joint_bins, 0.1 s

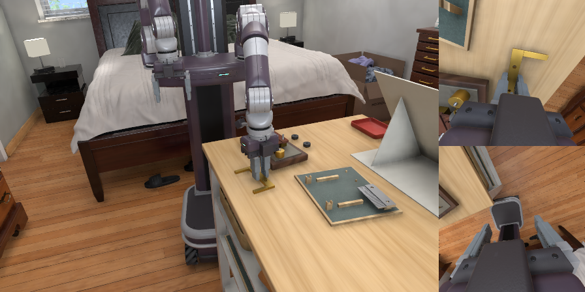R joints -15 3 27 119 0 30 15, 336 -114 184, 0 0 -100, 0 -100 0, 94. L joints -5 70 13 47 0 50 26, 601 139 15, 0 0 -100, 35 -94 0, 19. Torso joints 702. Base. Camera 1370 23 505, -89 0 -45, 4 100 -7

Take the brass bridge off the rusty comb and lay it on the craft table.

128 128 128 128 128 128 128 255 128 129 127 127 128 129 128 93 128 128 128 128
